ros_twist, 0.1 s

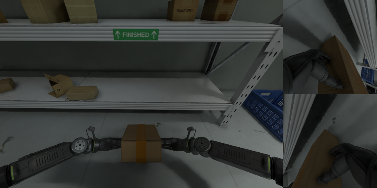R 464 -103 158, 1 100 -1, 59 -2 -81, 75, tips 14 -4 104, 18 83 105, 4 84 105, -10 83 102, -23 82 89. L 463 106 159, 1 -100 -1, -59 -2 80, 75, tips 15 4 105, 18 -83 105, 4 -84 106, -11 -83 102, -23 -82 89. Base. Head 0 37. Camera 139 0 716, 80 0 -60, 0 -100 0

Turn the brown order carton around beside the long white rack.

right_twist: {linear: {x: 0.005, y: -0.003, z: 0.031}, angular: {x: 0.00, y: 0.33, z: -0.01}}
right_gripper: {position: 0.073}
right_thumb: {thumb_x: 0.000, thumb_y: 0.000, thumb_z: 0.000}
right_index: {index_x: 0.000, index_y: 0.000, index_z: 0.000}
right_middle: {middle_x: -0.010, middle_y: -0.006, middle_z: -0.003}
right_ring: {ring_x: 0.000, ring_y: 0.000, ring_z: 0.000}
right_little: {little_x: 0.000, little_y: 0.000, little_z: 0.000}
left_twist: {linear: {x: 0.006, y: 0.003, z: 0.025}, angular: {x: 0.02, y: 0.29, z: -0.02}}
left_gripper: {position: 0.060}
left_thumb: {thumb_x: 0.000, thumb_y: 0.000, thumb_z: 0.000}
left_index: {index_x: 0.000, index_y: 0.000, index_z: 0.000}
left_middle: {middle_x: 0.000, middle_y: 0.000, middle_z: 0.000}
left_ring: {ring_x: 0.000, ring_y: 0.000, ring_z: 0.000}
left_little: {little_x: 0.000, little_y: 0.000, little_z: 0.000}
cmd_vel: {linear: {x: 0.000, y: 0.000}, angular: {z: 0.00}}
head: {pan: 0.00, tilt: 0.00}
